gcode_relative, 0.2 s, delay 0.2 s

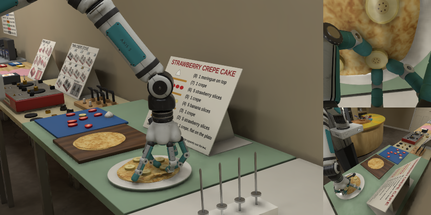R 482 -411 25, 0 0 -100, 26 -97 0, 29, tips 0 -25 132, 106 -34 135, 13 17 133, -13 17 133, -104 -34 137. Base. Camera -313 -1355 544, 62 74 -26, 75 -65 -6

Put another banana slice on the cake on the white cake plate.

G91 G1 X-0.8 Y0.2 Z-0.2 A0.0 B0.0 C0.0 S29.2
M100 (thumb) 0.0 -2.0 -0.2
M100 (index) 2.0 -1.1 -2.1
M100 (middle) 2.0 2.3 -0.1
M100 (ring) -2.1 2.7 0.5
M100 (little) -1.5 -0.5 -0.8
